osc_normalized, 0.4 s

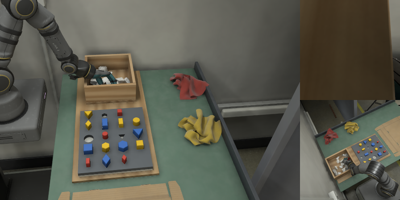R 450 140 53, 43 -41 -80, 77 63 9, 10, tips 13 28 105, 18 53 105, 3 49 105. Base. Camera 421 -851 897, 15 72 -67, 99 -16 5

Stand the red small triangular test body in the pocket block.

[-0.039, 0.004, 0.000, 0.000, 0.005, 0.350, 1.00, 0.000, 0.000, 0.000, 0.000, 0.000, 0.000, 0.000, 0.000, 0.000, 0.000, 0.000, 0.000]
